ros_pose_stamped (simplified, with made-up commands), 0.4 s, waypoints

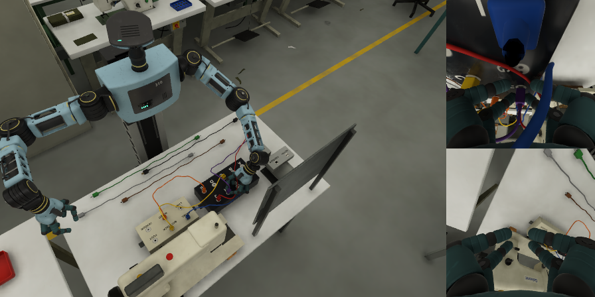R 389 -522 297, 21 15 -97, -57 82 0, 20, tips 19 -19 109, 19 18 108, -19 21 131, -19 -21 131. L 568 116 81, -5 -60 -80, 100 -1 -5, 24, tips 19 20 109, 19 -20 109, -19 -13 130, -19 13 129. Base. Camera 959 -329 1306, -41 38 -83, 61 79 6
right_pose: {position: {x: 0.3888, y: -0.5216, z: 0.2968}, orientation: {x: -0.297, y: 0.946, z: 0.040, w: 0.126}}
right_gripper: {position: 0.0200}
right_thumb: {thumb_x: 0.0186, thumb_y: -0.0187, thumb_z: 0.1088}
right_index: {index_x: 0.0186, index_y: 0.0175, index_z: 0.1077}
right_middle: {middle_x: -0.0186, middle_y: 0.0209, middle_z: 0.1311}
right_ring: {ring_x: -0.0186, ring_y: -0.0213, ring_z: 0.1311}
left_pose: {position: {x: 0.5682, y: 0.1158, z: 0.0815}, orientation: {x: 0.670, y: 0.672, z: -0.239, w: 0.205}}
left_gripper: {position: 0.0237}
left_thumb: {thumb_x: 0.0186, thumb_y: 0.0198, thumb_z: 0.1092}
left_index: {index_x: 0.0186, index_y: -0.0201, index_z: 0.1093}
left_middle: {middle_x: -0.0186, middle_y: -0.0135, middle_z: 0.1296}
left_ring: {ring_x: -0.0186, ring_y: 0.0129, ring_z: 0.1285}
base: {forward: 0.0000, left: 0.0000, turn_left: 0.000}

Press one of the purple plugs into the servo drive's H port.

right_pose: {position: {x: 0.3895, y: -0.5215, z: 0.2968}, orientation: {x: -0.299, y: 0.945, z: 0.041, w: 0.125}}
right_gripper: {position: 0.0215}
right_thumb: {thumb_x: 0.0186, thumb_y: -0.0188, thumb_z: 0.1088}
right_index: {index_x: 0.0186, index_y: 0.0175, index_z: 0.1085}
right_middle: {middle_x: -0.0186, middle_y: 0.0209, middle_z: 0.1312}
right_ring: {ring_x: -0.0186, ring_y: -0.0214, ring_z: 0.1310}
left_pose: {position: {x: 0.5682, y: 0.1158, z: 0.0735}, orientation: {x: 0.671, y: 0.675, z: -0.234, w: 0.198}}
left_gripper: {position: 0.0244}
left_thumb: {thumb_x: 0.0186, thumb_y: 0.0194, thumb_z: 0.1088}
left_index: {index_x: 0.0186, index_y: -0.0197, index_z: 0.1093}
left_middle: {middle_x: -0.0186, middle_y: 0.0024, middle_z: 0.1227}
left_ring: {ring_x: -0.0186, ring_y: -0.0020, ring_z: 0.1222}
base: {forward: -0.0001, left: 0.0001, turn_left: 0.000}
